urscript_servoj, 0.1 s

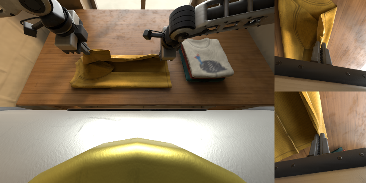R joints 95 37 -111 120 -119 71 0, 428 -117 859, 37 0 -93, 93 0 37, 3. L joints 99 59 -102 128 79 -79 -19, 392 207 922, 24 0 -97, 97 0 24, 4. Torso joints 377. Base. Head 0 69. Camera 96 0 1223, 36 0 -93, 0 -100 0
servoj([1.6547, 0.6425, -1.9432, 2.0880, -2.0688, 1.2386, 0.0042]) # right
rq_move(248) # right
servoj([1.7358, 1.0226, -1.7799, 2.2323, 1.3705, -1.3825, -0.3401]) # left
rq_move(247) # left
set_torso([0.377])
set_base([0.000, 0.000, 0.0000])
set_head([-0.0003, 1.2008])

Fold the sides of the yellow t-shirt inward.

servoj([1.6355, 0.6459, -1.9790, 2.1661, -2.2284, 1.2613, 0.1233]) # right
rq_move(252) # right
servoj([1.6919, 1.0541, -1.8099, 2.3135, 1.2759, -1.3582, -0.2734]) # left
rq_move(250) # left
